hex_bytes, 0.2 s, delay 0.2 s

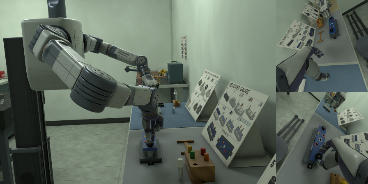R 28 381 1136, 0 100 0, 21 0 98, 27, tips 15 26 125, 23 67 125, 6 68 125, -10 40 66, -21 39 59. L 47 312 1613, 0 100 0, -41 0 91, 68, tips 15 -5 124, 23 -88 125, 6 -88 125, -10 -40 65, -22 -39 59. Base. Camera 475, -1 16 99, 100 5 0

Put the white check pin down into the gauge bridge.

6AB6627E0800800800A588008008008008008008008008008008008008008008008008008008008008004B5800800800800800800800800800800800800800800800800800800
